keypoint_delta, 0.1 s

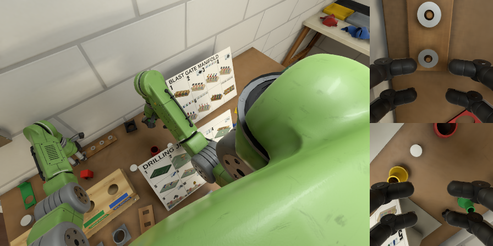R -110 627 361, 0 100 0, -99 0 12, 32, tips 19 -24 131, 18 24 130, -18 23 130, -18 -24 130. L -522 775 266, -1 100 1, 64 1 -77, 30, tips 18 24 130, 18 -22 130, -18 -23 130, -18 24 130. Base. Camera 812, 0 86 50, 100 0 0

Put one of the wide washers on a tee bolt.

R499500501496499500505499499i500500500m500500500r500500500 L498501503505499493499500500t500500500i500496501m500498500r500500500 B500500500
